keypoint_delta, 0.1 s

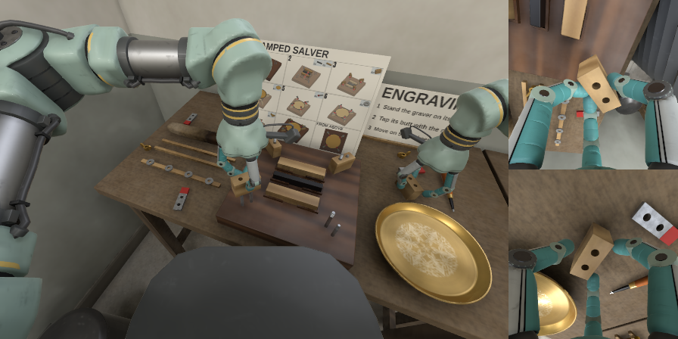R 434 451 342, 0 100 0, 100 0 8, 53, tips 0 -35 147, 30 17 146, -30 17 147. L -22 354 288, 1 100 -5, 41 -5 -91, 17, tips 0 27 146, 7 -9 142, -7 -9 142. Base. Head 0 49. Camera 1289, 0 75 66, 100 0 0

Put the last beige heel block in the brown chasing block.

R500502501495500499504500500t500500500i500500500m500500500 L500506500494501514506500487t500472485i504518496m496519496 B500500500
